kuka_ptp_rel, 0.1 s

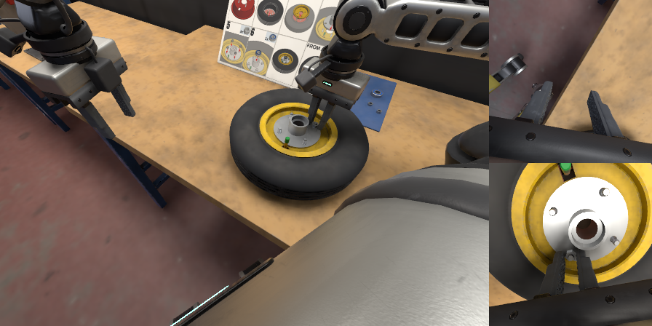R joints 53 90 -53 127 90 -90 -72, 311 -363 91, 0 0 -100, 95 32 0, 17. L joints 102 13 -95 81 -78 90 -72, 466 10 152, 0 0 -100, 65 -76 0, 50. Torso joints 345. Base. Head -32 54. Camera 102 -39 408, 50 -31 -81, -53 -85 0

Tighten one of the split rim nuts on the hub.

R: PTP_REL {A1 -0.38, A2 0.10, A3 0.25, A4 0.01, A5 0.01, A6 0.18, A7 -12.57}
